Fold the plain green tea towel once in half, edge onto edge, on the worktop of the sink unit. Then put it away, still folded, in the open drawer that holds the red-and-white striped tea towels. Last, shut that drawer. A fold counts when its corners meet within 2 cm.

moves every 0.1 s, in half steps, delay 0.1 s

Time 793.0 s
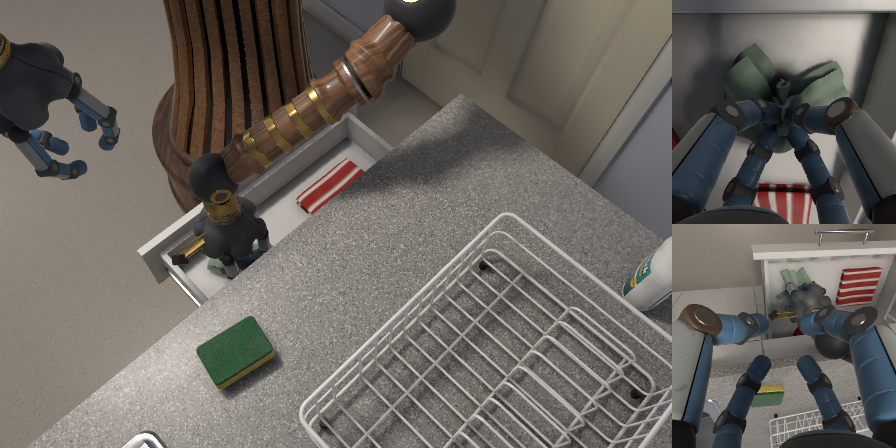C561 R416673376522597506597478497050t500465679i535500679m500535679r465500679e458603459 L460770378503600496400503501010t500514678i515499678m500485678r486499678e537651428

L519432497495500493500
L528440505495500495500
L540456516497500495500
L547474523499500496500
L552486528498500498500
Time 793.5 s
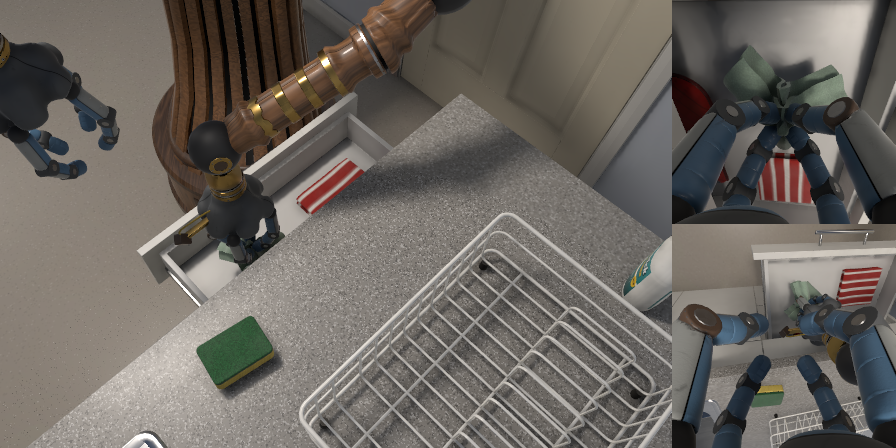C561 R415673376522597506597478497050t500465679i535500679m500535679r465500679e458603459 L466755377507599492400507501010t500514678i515499678m500485678r486499678e544639429

L551494530498500498500
L546496527
L534496523498500498500
L520498514
L505498507
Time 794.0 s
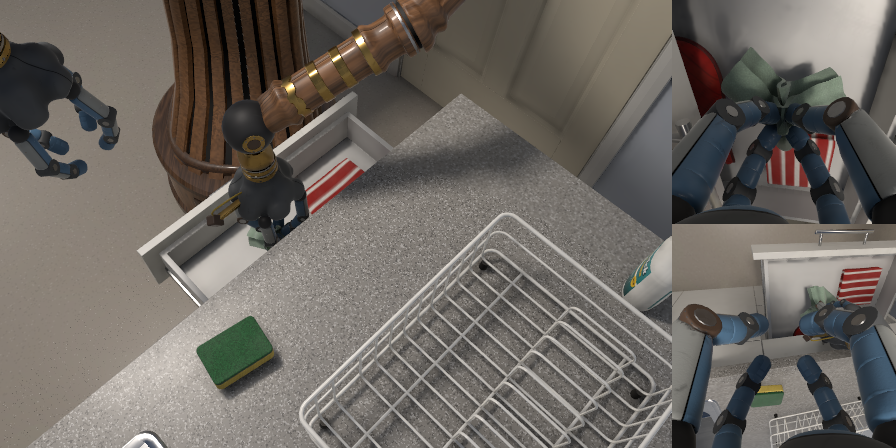C561 R416673376522597506597478497050t500465679i535500679m500535679r465500679e458603458 L479752384509599490400509501010t500514678i515499678m500485678r486499678e556634434

hold
hold
hold
hold
hold
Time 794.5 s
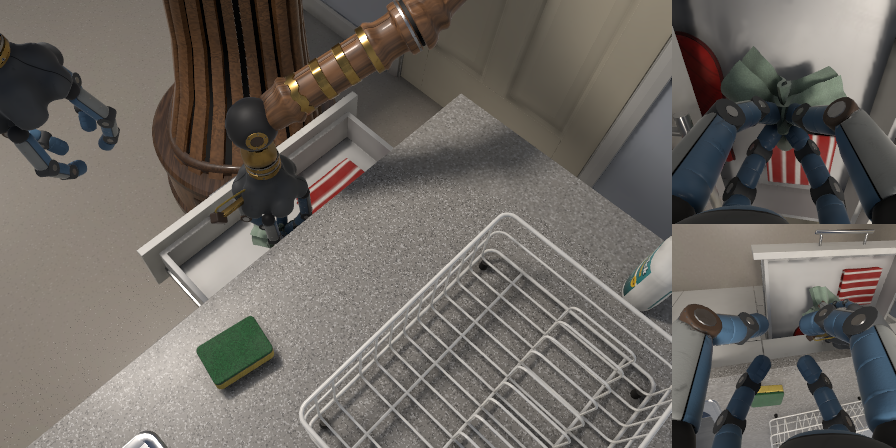C561 R416673376522597506597478497050t500465679i535500679m500535679r465500679e458603458 L481752386509599490400509501010t500514678i515499678m500485678r486499678e556634435

hold
hold
hold
hold
hold
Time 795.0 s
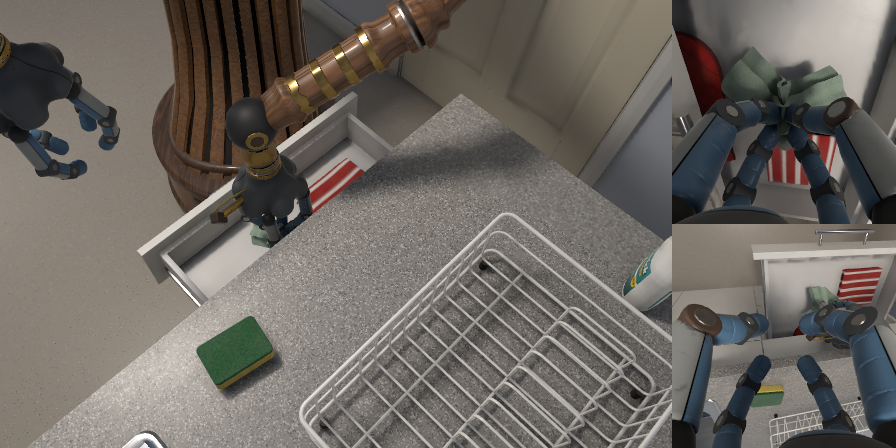C561 R416673376522597506597478497050t500465679i535500679m500535679r465500679e458603458 L481752385509599490400510501010t500514678i515499678m500485678r486499678e556634435

hold
hold
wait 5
L493512495502500500500
L486528489
L482536488502500500500
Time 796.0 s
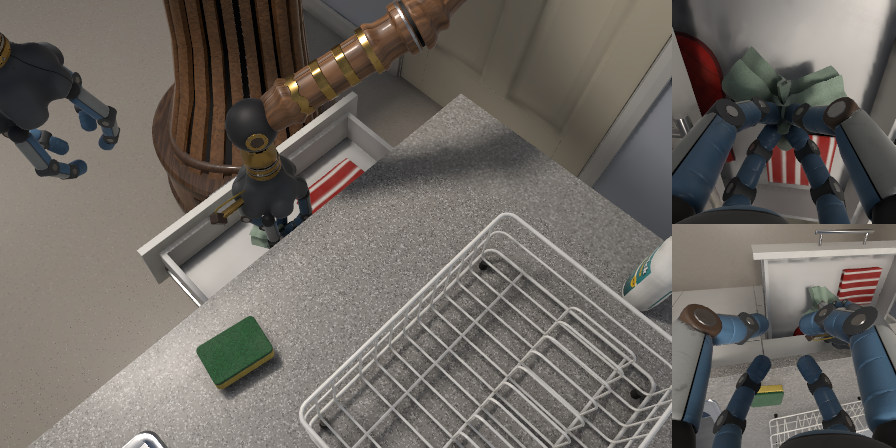C561 R416672376522597506597478497050t500465679i535500679m500535679r465500679e458603458 L480753385509599491400509501010t500514678i515499678m500485678r486499678e556635434

L480534486502500502500
L478534490504500503500
L474532497503500505500
L473528503505500505500
L472526509505500505500
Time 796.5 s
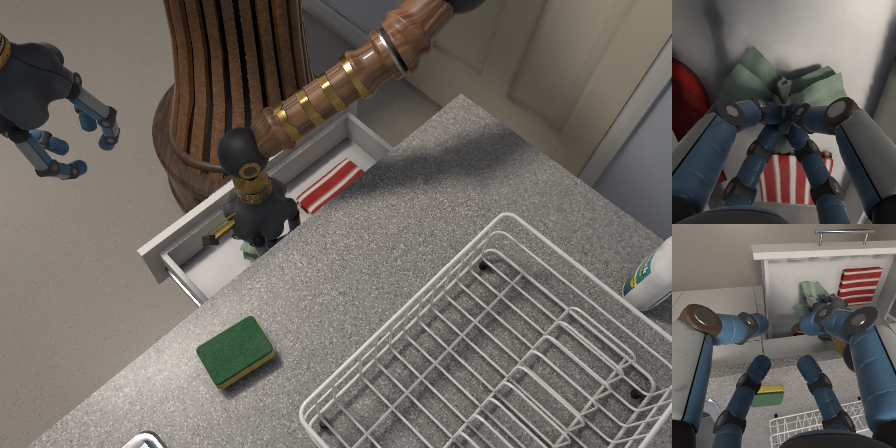C561 R416673376522597506597478497050t500465679i535500679m500535679r465500679e458603459 L475764382507600494400507501010t500514678i515499678m500485678r486499678e549643432

L468526508505500505500
L468526508505500507500
L471524505503500507500
L469524500503500505500
L471524490
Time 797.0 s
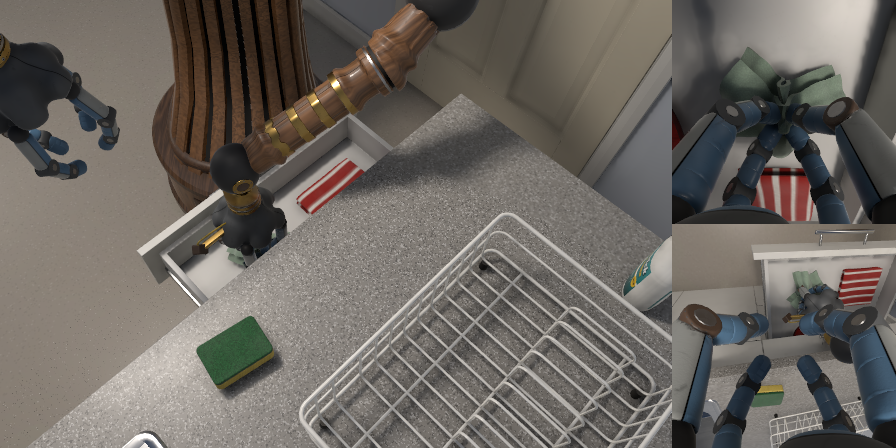C561 R416673376522597506597478497050t500465679i535500679m500535679r465500679e458603459 L467771383502600499400502502010t500514678i515499678m500485678r486499678e544650431

L470522484
L471520480
L473520479
L477518481
L483516483
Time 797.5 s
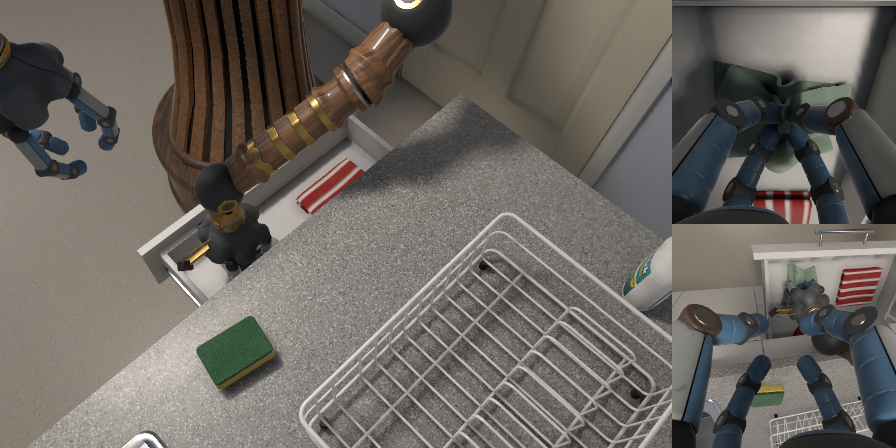C561 R416673376522597506597478497050t500465679i535500679m500535679r465500679e458603459 L459778379501600501400501501010t500514678i515499678m500485678r486499678e535656428

L485514483
L487512485
L491506494
L496500499
hold
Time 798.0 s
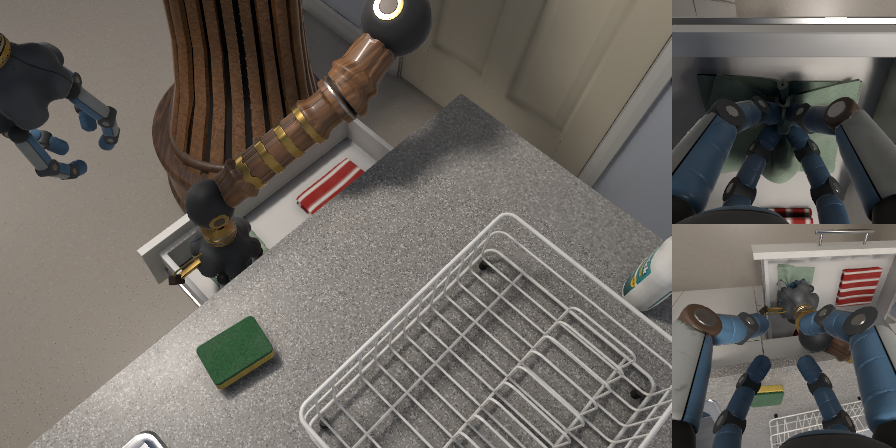C561 R416673376522597506597478497050t500465679i535500679m500535679r465500679e458603459 L456782374501600501400501502010t500514678i515499678m500485678r486499678e529660427

hold
hold
L500502502
L500506502
L498508502
L498508502
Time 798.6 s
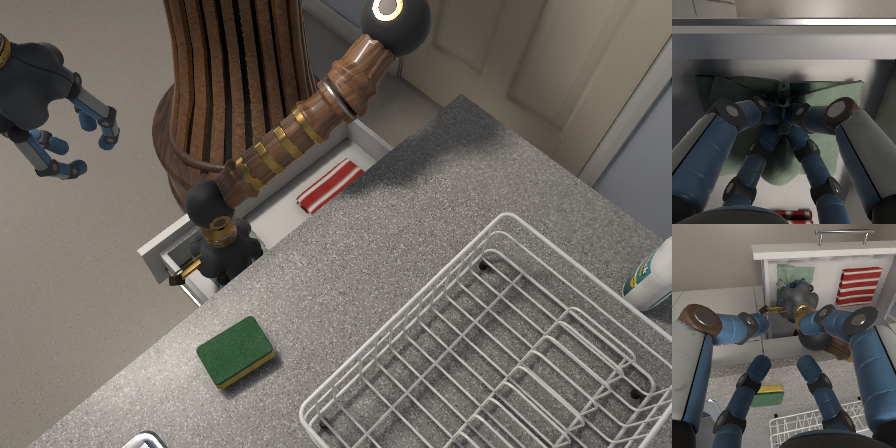C561 R416673376522597506597478497050t500465679i535500679m500535679r465500679e458603459 L456783374501600500400501501010t500514678i515499678m500485678r486500678e528660427

L500506502
L500508502
L500510502
L500498502
hold
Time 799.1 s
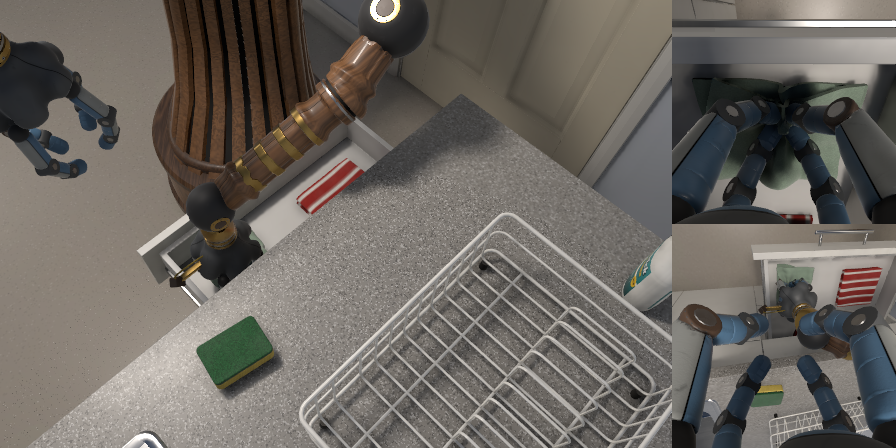C561 R416672376522597506597478497050t500465679i535500679m500535679r465500679e458603459 L456784374501600500400501501010t500514678i515499678m500485678r486500678e528661428

hold
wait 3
Li469501479
Lt500488491i478501485m500520486r522500485
Lt500508498i502501496m500497496r497500496
Lt500519500i523501500m500477500r476500500
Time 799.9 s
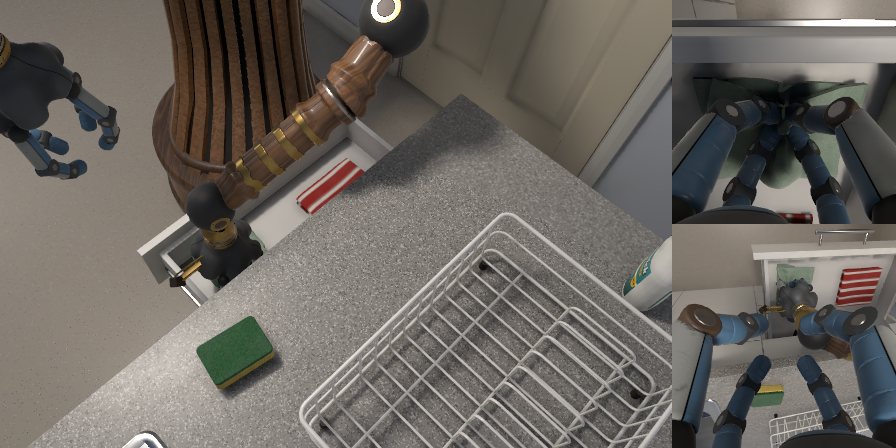C561 R416673376522597506597478497050t500465679i535500679m500535679r465500679e458603459 L456784374501600500400501501011t500515678i516499678m500485678r485500678e528661427

Lt500525502i528501502m500472502r471500502
Lt500526503i527500503m500474504r473500503
Lt500520501
Lt500514501i510500501m500492501r491500501
Lt500508500m500496500
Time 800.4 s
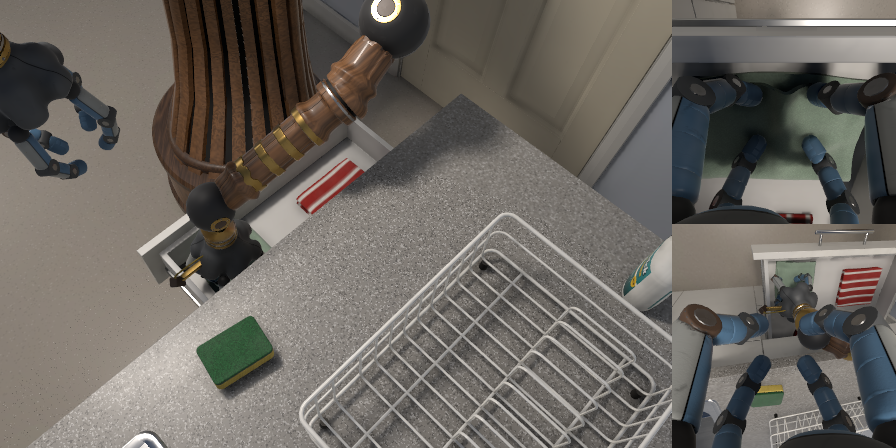C561 R416673376522597506597478497050t500465679i535500679m500535679r465500679e458603459 L456784374501600500400501501068t500545678i543500678m500458679r457500678e528661427

Lt500493499i493500498m500508498r508500498
Lt500482495i480500493m500520493r520500493
Lt500474492i469500488m500530487r530500487
Lt500481493i475500489m500525488r525500489
Lt500491498i489500496m500511496r511500496
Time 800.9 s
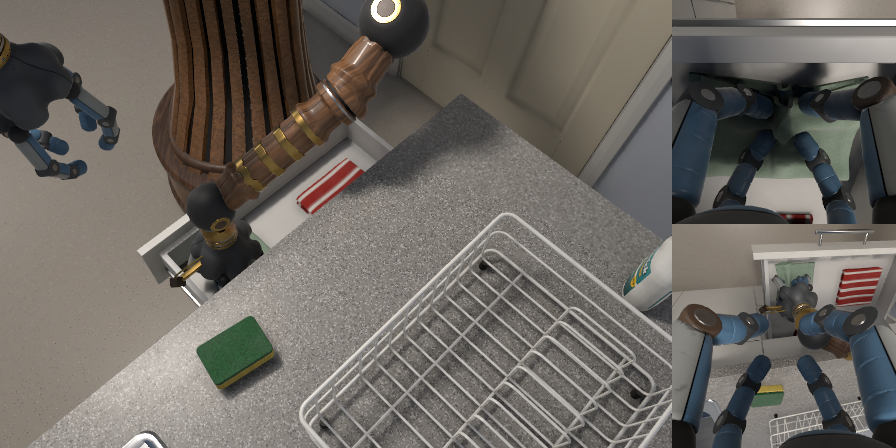C561 R416673376522597506597478497050t500465679i535500679m500535679r465500679e458603459 L456784374501600500400501501031t500529673i523500670m500478670r477500670e528661428

L498500502t500501503i503500504m500497504r497500504
Lt500505505i508499507m500492507r492500507
Lt500506504i508499506m500492506r491500506
L500500502t500504503i506499504m500493505r493500505
Li505500503r495500503
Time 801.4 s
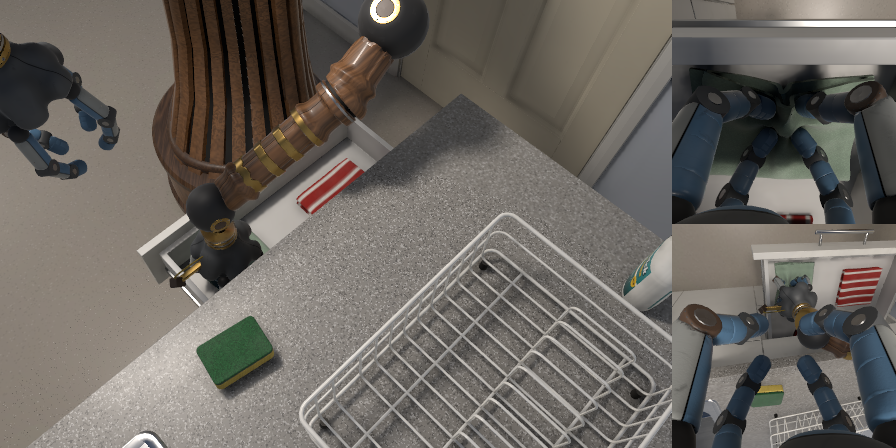C561 R416673376522597506597478497050t500465679i535500679m500535679r465500679e458603459 L456785374501600500400501501035t500530676i526500675m500476675r475500675e528661428

Lt500502502i504500502m500496502r496500502
Lm500497502
Lm500497502r497500502
Lt500502501i503500501
Lm500498501
Lr498500501
Li502500501m500498501
Lt500504501i504500501m500495501r495500501
Lt500510502i511500502m500487502r488500502
Lt500515501i515500501m500482501r483500501
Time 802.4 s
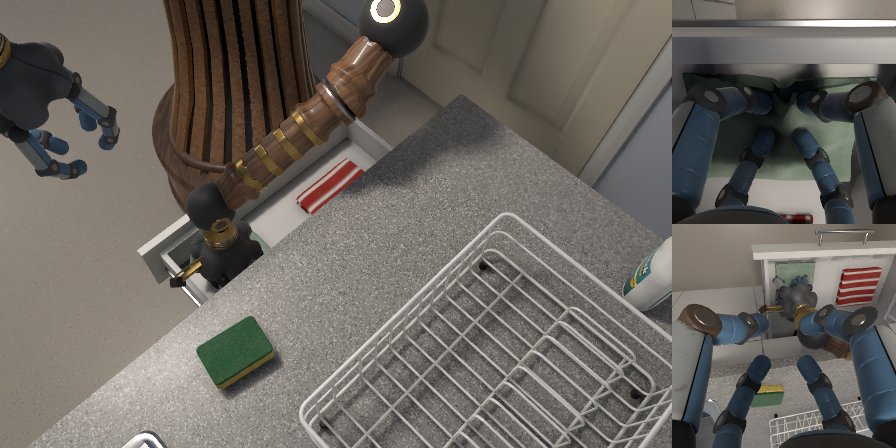C561 R416673376522597506597478497050t500465679i535500679m500535679r465500679e458603459 L456784374500600500400500501041t500532678i531500677m500471677r470500678e528661428

Lt500514501i515500501m500483501r484500501
Lt500512501i513500501m500486501r486500501
Lt500510501i511500501m501489501r489500501
L497502504t500508501m501491501r491500501
Li507500501
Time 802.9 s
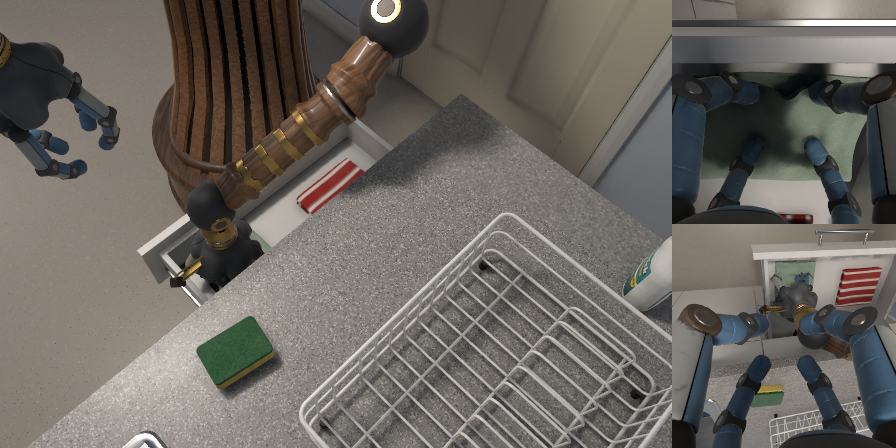C561 R416673376522597506597478497050t500465679i535500679m500535679r465500679e458603459 L456784374500600500400500501077t500548678i548500678m500452678r452500678e528661428

Lt500501500i500500501m500501500r501500500
Lt500492498i489500497m500512497r511500497
Lt500484496i479500494m500522494r521500494
L500500502t500481493i474500490m500527490r526500490
Lt500488496i484500494m500517494r516500494
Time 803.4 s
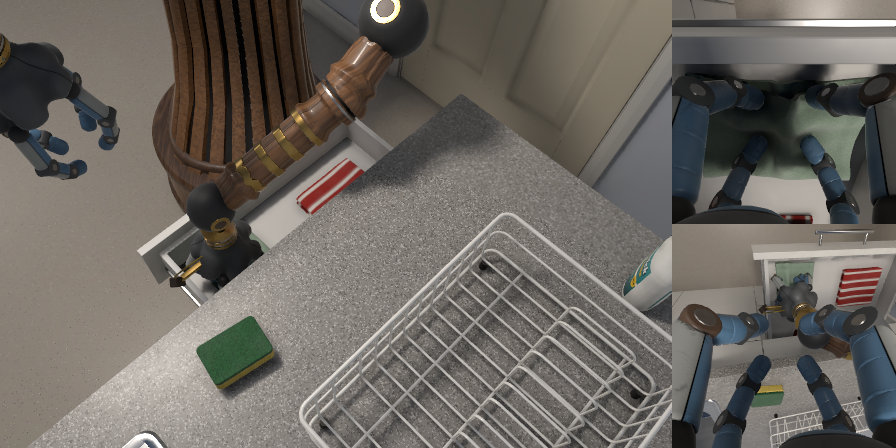C561 R416673376522597506597478497050t500465679i535500679m500535679r465500679e458603459 L456785374501600500400501501063t500543677i540500676m500460676r460500676e528661428

L500498502t500497501i497500501m500503501r503500501
Lt500503504i506500505m500494505r494500505
L498500502t500504504i508500505m500492505r492500505
Li506500503m500494503r494500503
Lt500502502i504500503m500496503r496500503
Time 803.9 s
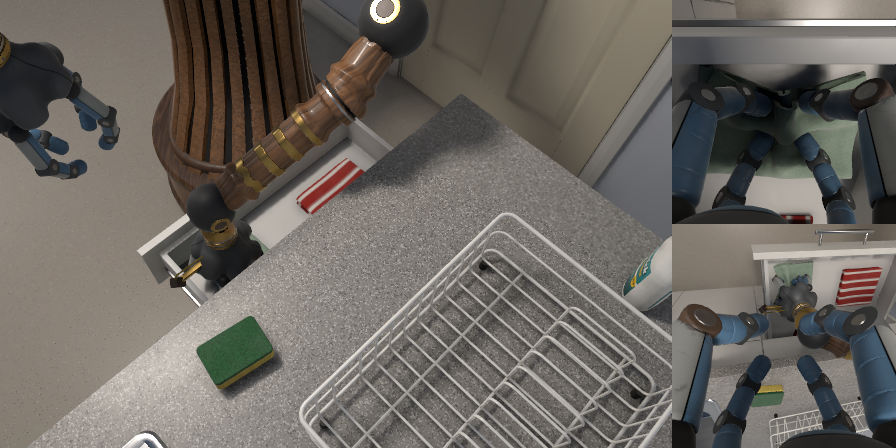C561 R416672376522597506597478497050t500465679i535500679m500535679r465500679e458603459 L456785374501600500400501501044t500534676i531500675m500470675r470500675e528661428

Lt500502501i504500502m500496502r496500502
Lt500502501i503500502r497500502
Lt500502501
Lm500498501
L500498502t500502501i502500501m500498501r498500501
L500496502
L499496504i502500501m500498501
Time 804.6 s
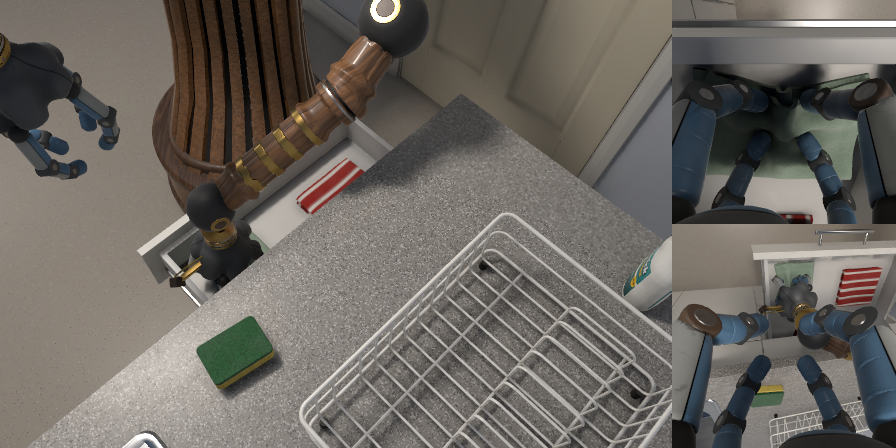C561 R416673376522597506597478497050t500465679i535500679m500535679r465500679e458603459 L456784374501600500400501502051t500536678i535500678m500465678r465500678e528661428

L499492504
L500490502
L500488500
L498484502
L498470502
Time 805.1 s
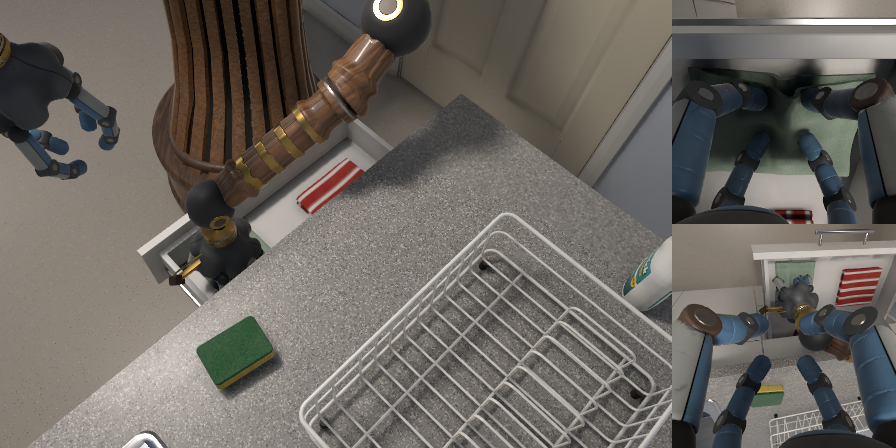C561 R416673376522597506597478497050t500465679i535500679m500535679r465500679e458603459 L456782374501600500400501502054t500537678i537500678m500464678r464500678e529660427

L500454502t500505501i505500501m500494501r494500501
L499442504t500511501i511500501m500489501r489500501
L497436506r489500500
L496432511498500498500i507500500
L495428517497500495500
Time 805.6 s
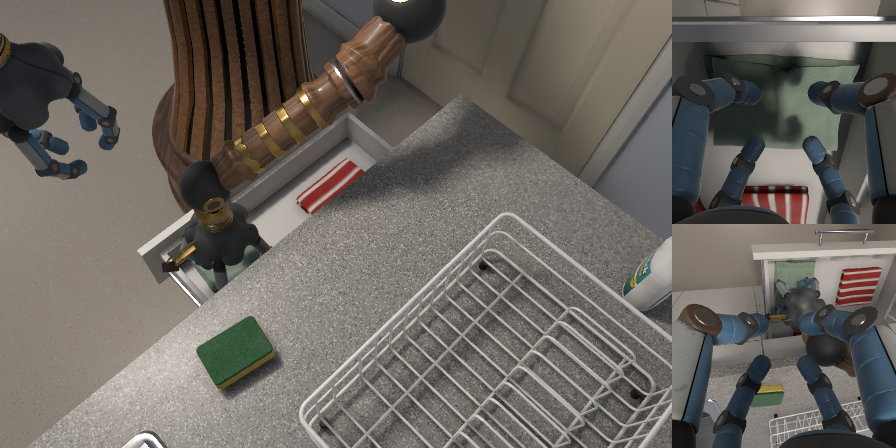C561 R416673376522597506597478497050t500465679i535500679m500535679r465500679e458603459 L455768375501600499400501501073t500547679i546500679m500454679r454500679e533652426

L496424524495500493500
L493424525495500493500
L494436523495500493500
L494452519497500495500
L496472511499500496500
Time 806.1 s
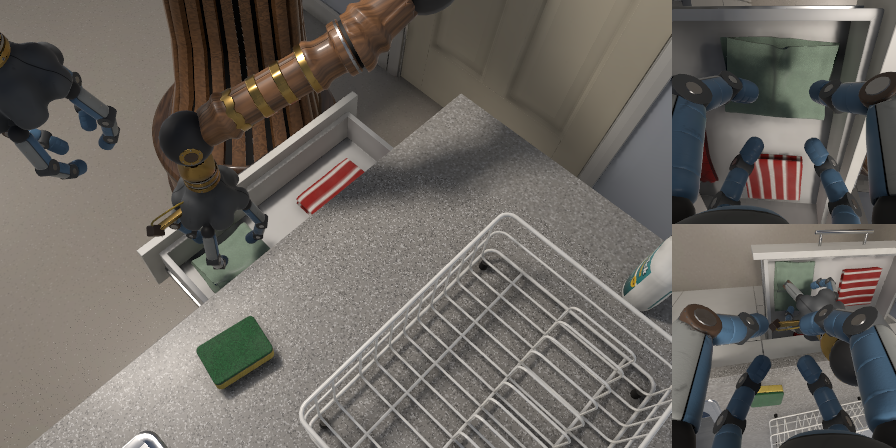C561 R416673376522597506597478497050t500465679i535500679m500535679r465500679e458603459 L454750380506600494400506501076t500548679i548500679m500453679r452500678e536637425

hold
hold
hold
L499498504
L492498509498500500500t500494500i495500500m500506500r504500501
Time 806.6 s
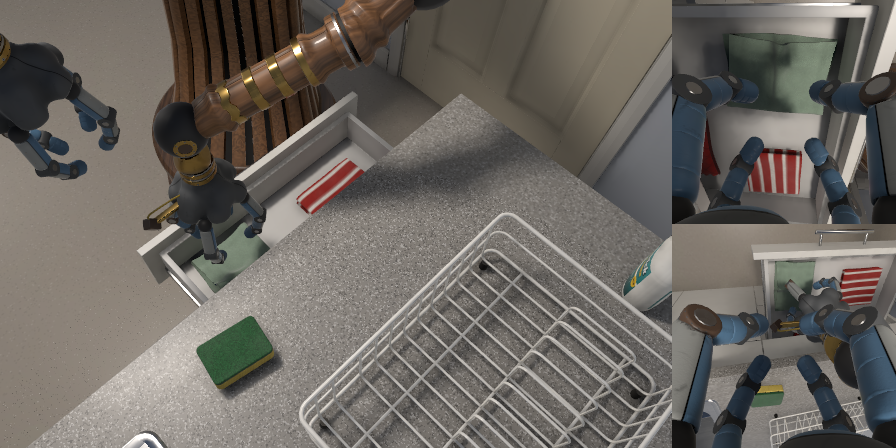C561 R416673376522597506597478497050t500465679i535500679m500535679r465500679e458603459 L454748381507600494400507501076t500548679i548500679m500453679r452500678e536635425

L476498520495500495500
L456498537490500490500t500494499i494500499m500506499r505500500
L437498553484500487500t500496500i495500500r506500500
L425498563483500484500t500496498i494500498m500506498r506500498
L420498566481500482500t500499500i499500500m500501500r501500500
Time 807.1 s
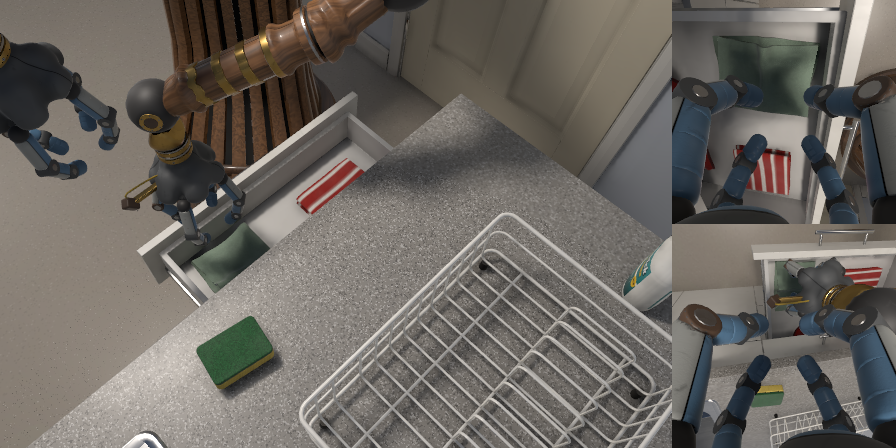C561 R416673376522597506597478497050t500465679i535500679m500535679r465500679e458603459 L446747388513598487401513500062t500541679i542500679m500459679r457500679e527633422

L420498566481500480500i499500500r501500500e387510483
L420500566481500480500i501500501
L425510563481500480500
L435530555479502480500
L449552541479502482500
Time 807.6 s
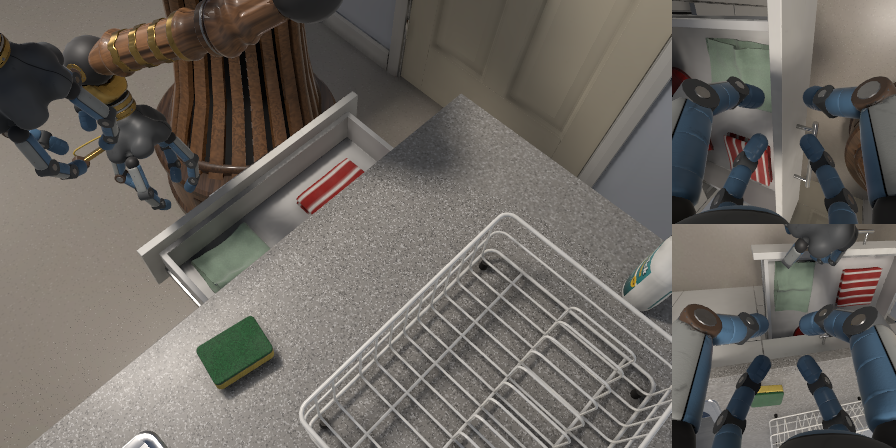C561 R416673376522597506597478497050t500465679i535500679m500535679r465500679e458603459 L424749406531589468405532496060t500540679i540500679m500460679r460500679e496635418

L473568523483500484500
L490578510486500487500
L499582504488500488500
L502582502488502490500
L502582500486502489500
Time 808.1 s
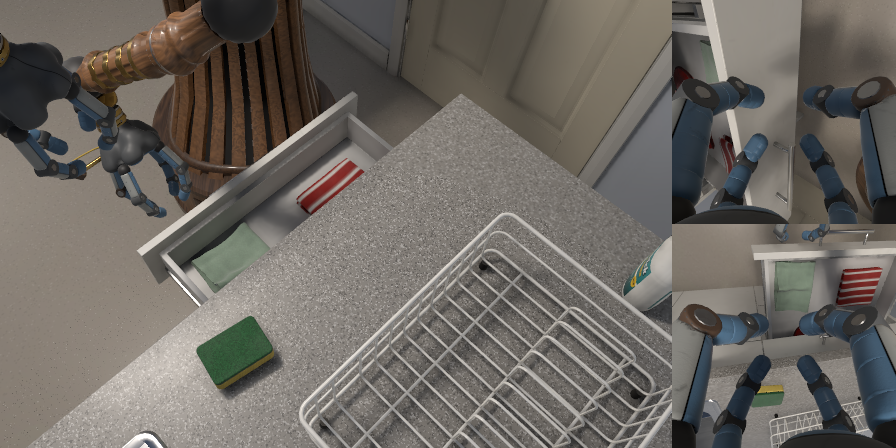C561 R415673376522597506597478497050t500465679i535500679m500535679r465500679e458603459 L419769410544579456411544490060t500540679i540500679m500460679r460500679e471650423

L502576500488502490500
L502560500491500492500
L500540500493500497500
L502518502
hold
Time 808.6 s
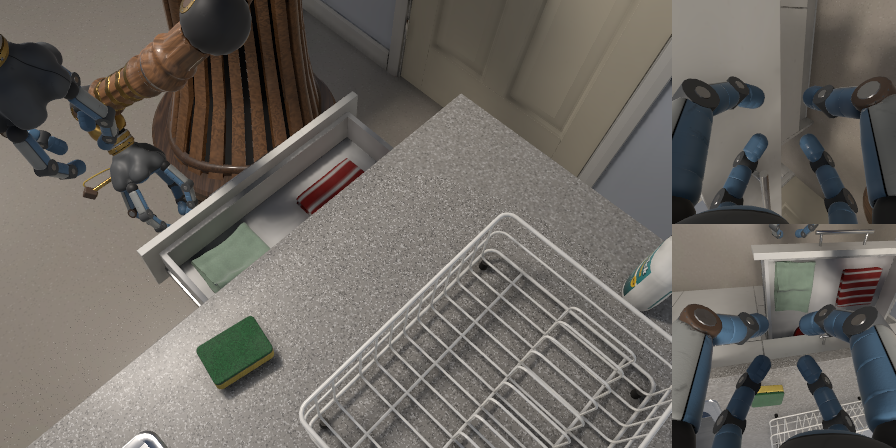C561 R415673376522597506597478497050t500465679i535500679m500535679r465500679e458603459 L419785410550570449415550486060t500540679i540500679m500460679r460500679e459664431

hold
hold
hold
L508500491
L518500481
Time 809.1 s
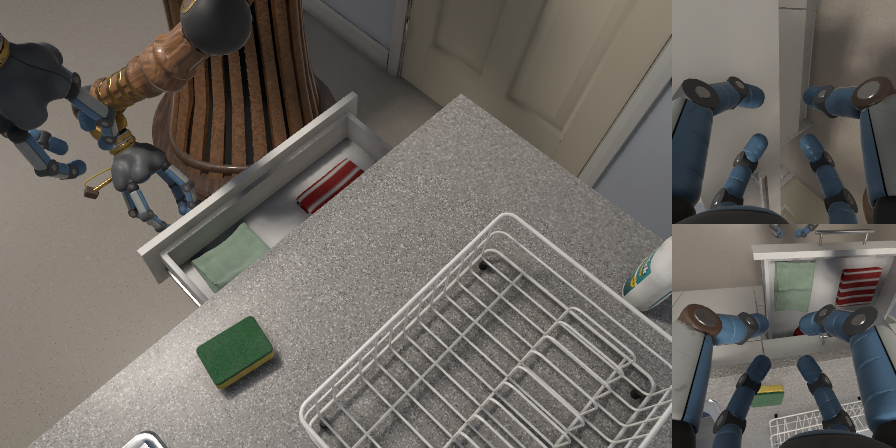C561 R415673376522597506597478497050t500465679i535500679m500535679r465500679e458603459 L420785409549571449414549486060t500540679i540500679m500460679r460500679e460664431

L523500476500502498500
L525498476
L528498473e530500489
L533498467e549510489
L548500450e563516488
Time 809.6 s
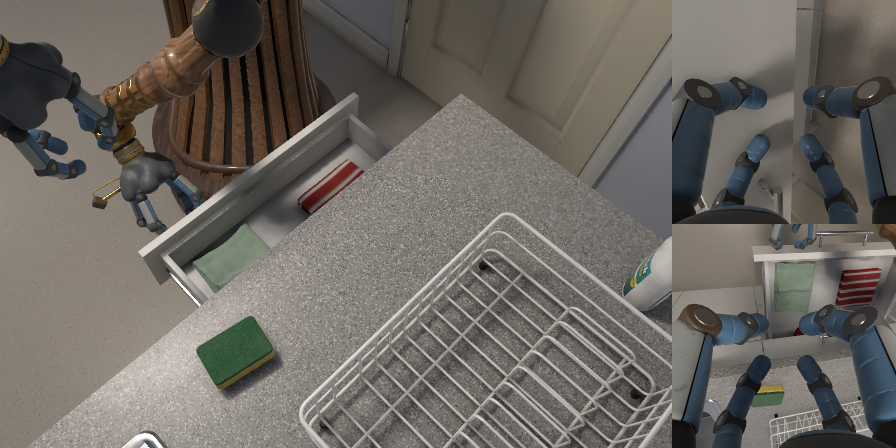C561 R415673376523597506597478497050t500465679i535500679m500535679r465500679e458603458 L426785403549571449415550487058t500540679i538501678m498462678r460500679e465663429

L561502438e564504486
L565502435i504498502m504496502
L565500435i504498502m504496502
L563498437i504498502
L563498437i504498501m503496502e562504493
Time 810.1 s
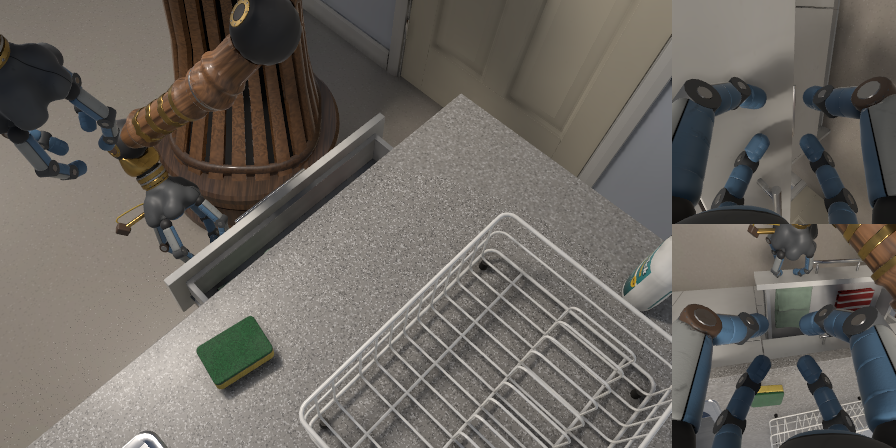C561 R415673376522597506597478497050t500465679i535500679m500535679r465500679e458603458 L441786387549570449415551487058t500540679i539501679m499462678r460500679e479663425

L563498437e570514497
L565498435i504498501m503496502e560506497
L563498435500500500500
L563496437m502495501
L558496440
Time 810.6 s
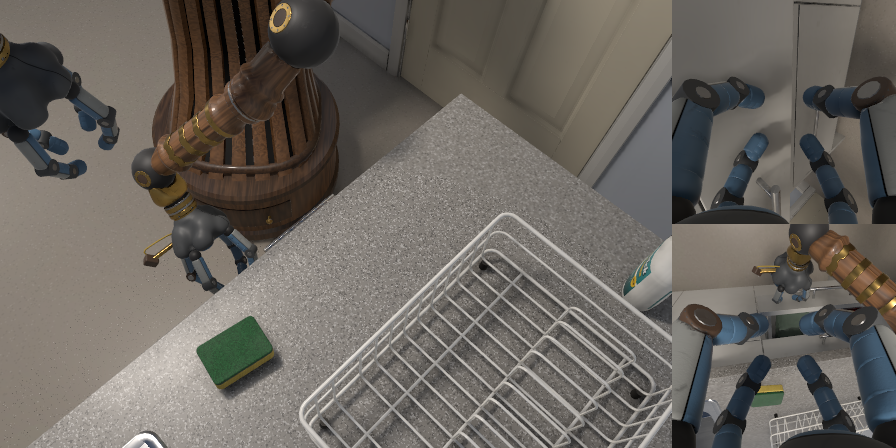C561 R415673376522597506597478497050t500465679i535500679m500535679r465500679e458603459 L457786370549571449415551487059t500540679i540499679m500461679r460500679e494663424

L556496443
L545496454
L535496466
L528498473
L523496478i502500500
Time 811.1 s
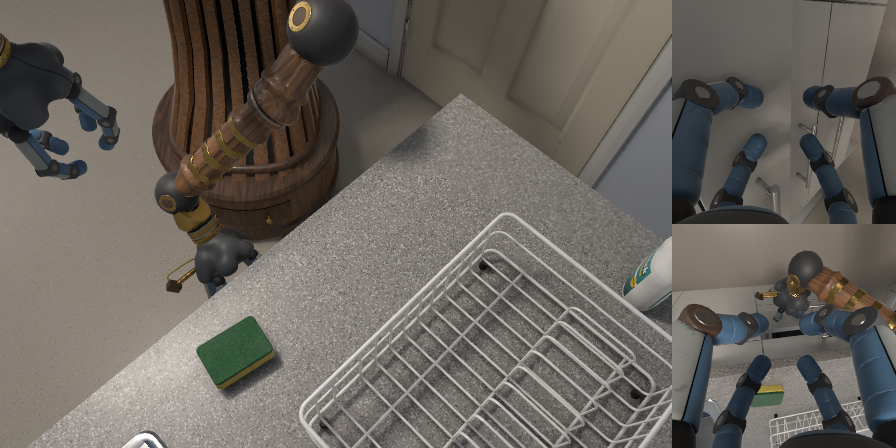C561 R416673376522597506597478497050t500465679i535500679m500535679r465500679e458603459 L468786359549571449415550487061t500540679i541499679m501459679r460500679e501661423

L515498485
Lm501497501
hold
Li501500501
Li500500501m500498501
L502496498
L505496495i500501500
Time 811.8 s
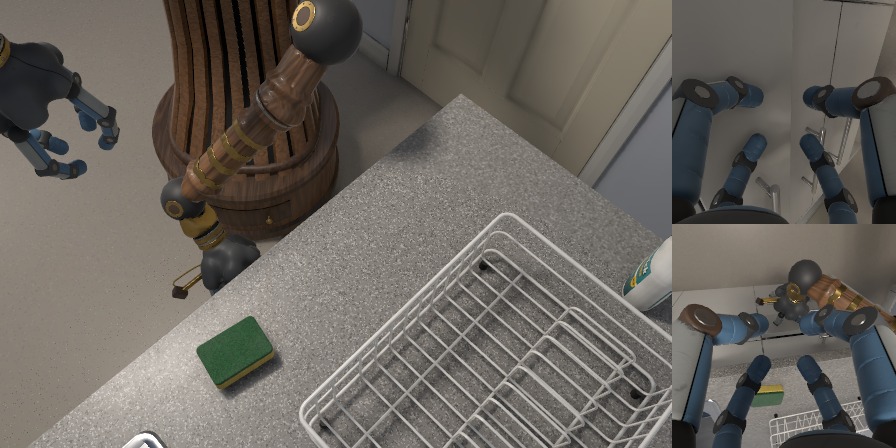C561 R416673376522597506597478497050t500465679i535500679m500535679r465500679e458603459 L472786355549571449415550487061t500540679i541499679m501459679r460500679e502661423

L507498493
L510498492i501500500
L510500492
L510498492i501499500
L508498491
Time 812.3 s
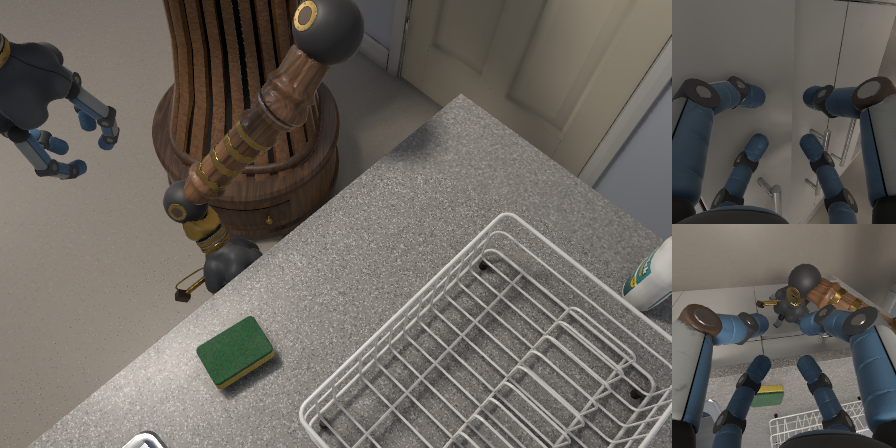C561 R415673376522597506597478497050t500465679i535500679m500535679r465500679e458603459 L474785353549570449415551487060t500540679i540501679m500460679r460500679e503661423

L507498493500500502500i500499500
L507498493
L505498495m501500500
L505496495m500502499
L507496495m499502499
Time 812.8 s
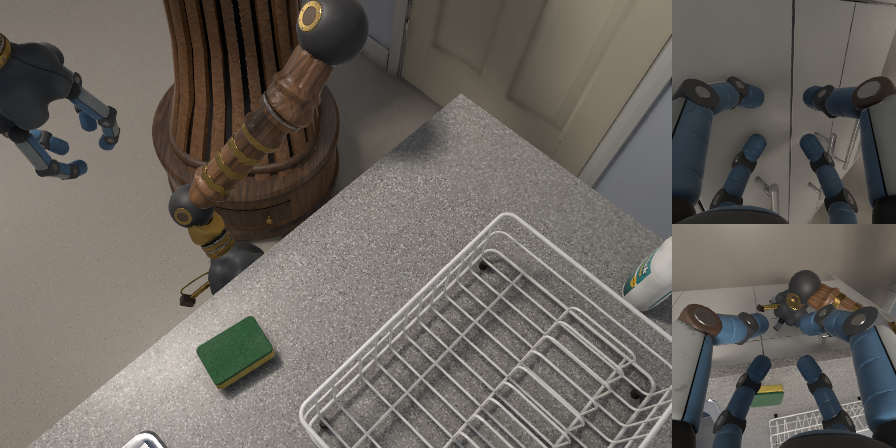C561 R416673376522597506597478497050t500465679i535500679m500535679r465500679e458603459 L476785351549571449414550487062t500540679i540500679m501458680r460500679e505660423

L507498493e505514505
L507498493e507520505
L510498492e509520506
L510500490m503498501e513520508
L500500502e492502500
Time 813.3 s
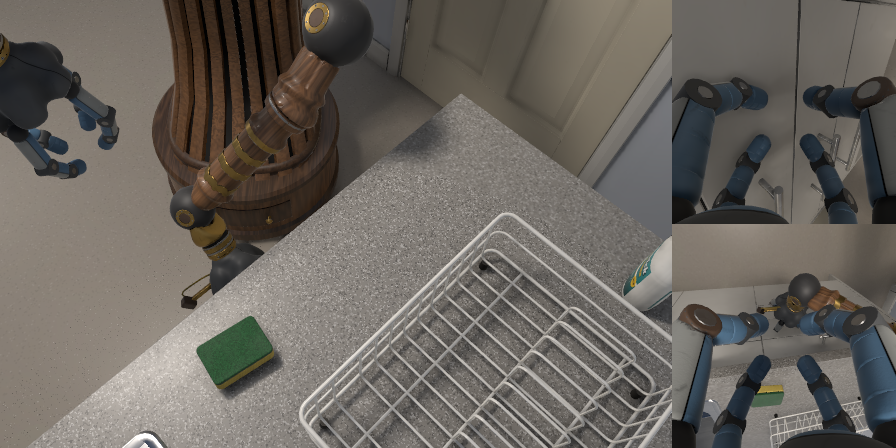C561 R415672376522597506597478497050t500465679i535500679m500535679r465500679e458603459 L477785350549571449414550487058t500540679i536502677m497463678r460500679e507662424

R498500502 Li506498502m506496502
Li505497502
Li505498502m504496502
R499498504
Lm503495502
L497498504t500504500i510498501m503490501r496500500
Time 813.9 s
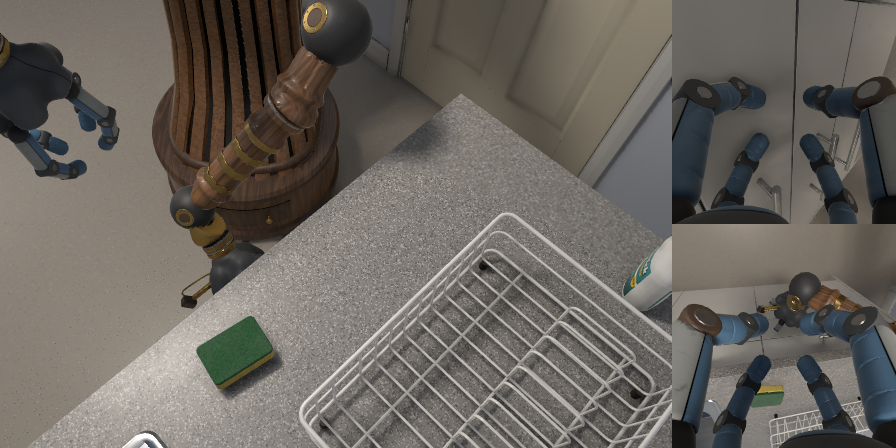C561 R415673376522597506597478497050t500465679i535500679m500535679r465500679e458603459 L476785351549571449414550487058t500540679i539500679m500462679r460500679e506662424

L482498519t500510500i517498501m503483501r490500500
L465496536t500515500i524498500m502476500r485500500
L450494552t500517500i518500499m499480499r482500500
L442490560502498500500t500515500i512501499m498487499r484500500
L441480564507498505500i505502500m498495500r489500500
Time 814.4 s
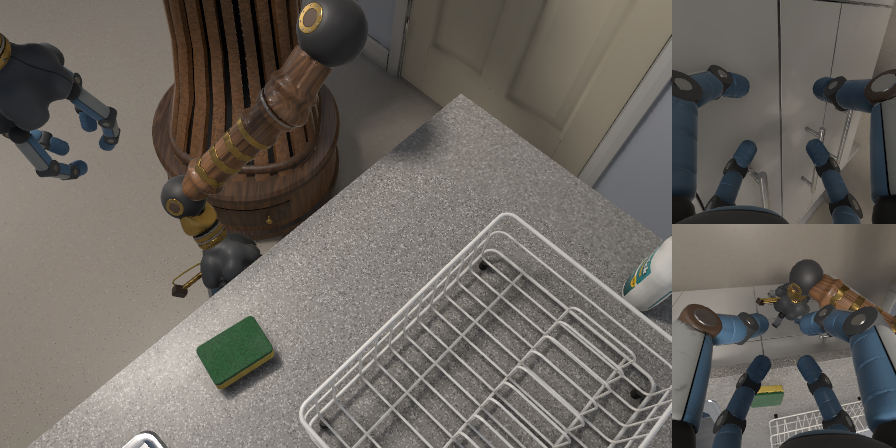C561 R416673376522597506597478497050t500465679i535500679m500535679r465500679e459603459 L471785356549571449414550487090t500552679i558498679m503443679r449500679e504662424

R498498502 L441466562510500510500i501501500
L441454562514500513500
L441450562516498513500
L442448560516498513500
L447452555516500513500
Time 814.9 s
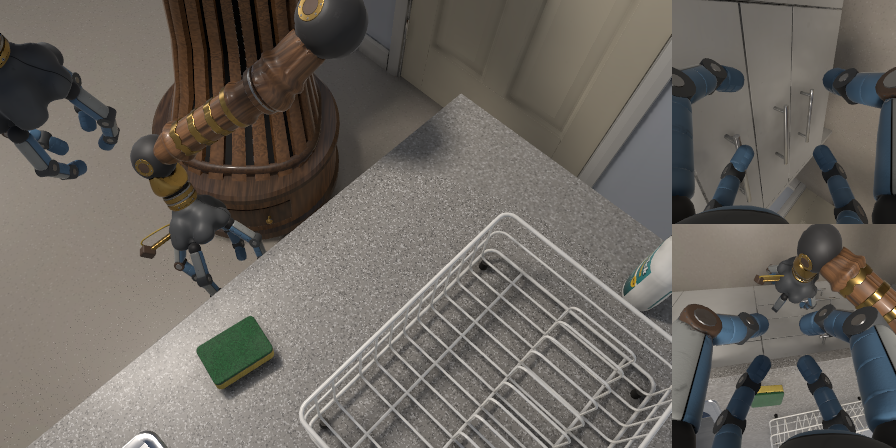C561 R416673376522597506597478497050t500465679i535500679m500535679r465500679e458603459 L453776375541580456410542491110t500564679i565500679m500435679r436500679e504655422

L459462543512500510500
L472476527509498506500
L488488512
L497496504502500500500
L500500502
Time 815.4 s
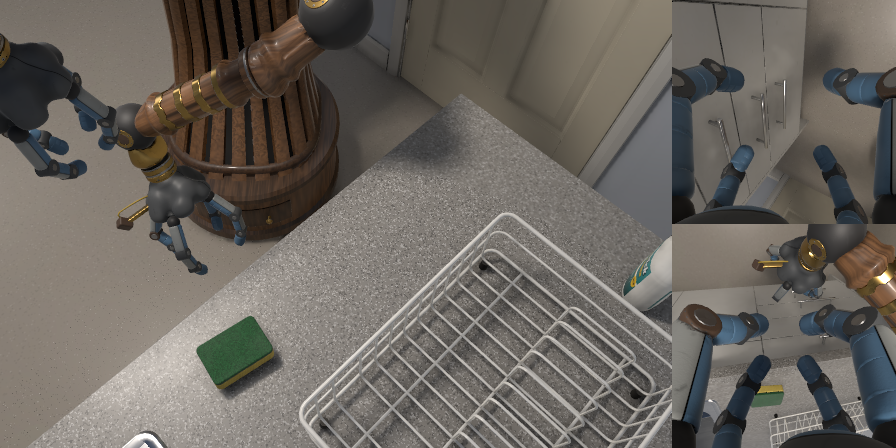C561 R415673376522597506597478497050t500465679i535500679m500535679r465500679e458603458 L444768384535586464407536495110t500564679i565500679m500435679r436500679e506650421

hold
hold
hold
hold
hold
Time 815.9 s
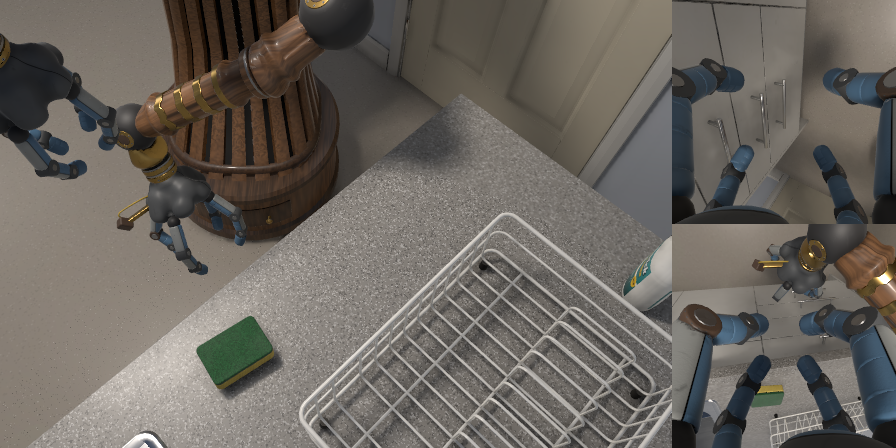C561 R415673376522597506597478497050t500465679i535500679m500535679r465500679e458603459 L444768384535587464407535495110t500564679i565500679m500435679r436500679e506650421

hold
hold
hold
hold
hold
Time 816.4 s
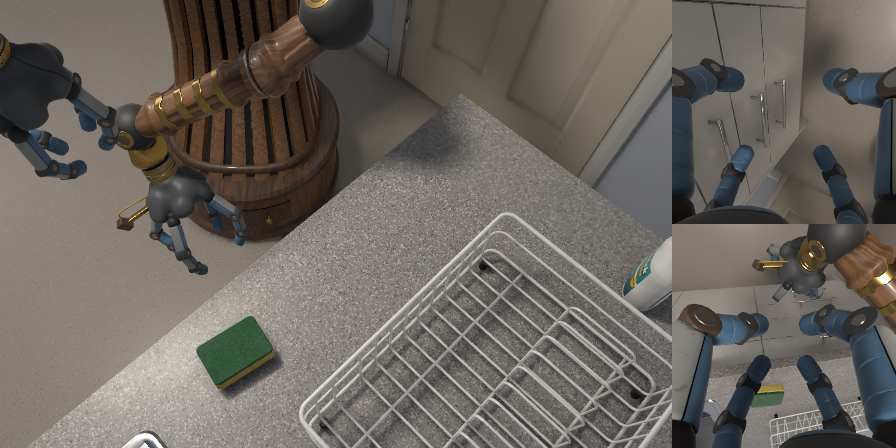C561 R415673376522597506597478497050t500465679i535500679m500535679r465500679e458603459 L444768384535587464407535495110t500564679i565500679m500435679r436500679e506650421

done
